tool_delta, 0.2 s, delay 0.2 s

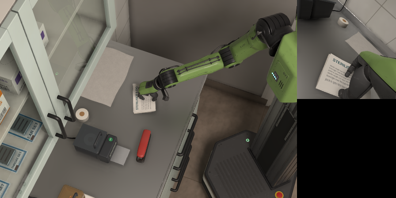R -1 2048 1084, 8 100 2, -98 8 17, 20, tips 15 22 124, 15 72 126, 6 43 74, -10 40 66. Camera 2065, 0 88 47, 100 0 0

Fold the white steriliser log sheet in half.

R500501504495506501501t500500500i500503501m500500499r500500500
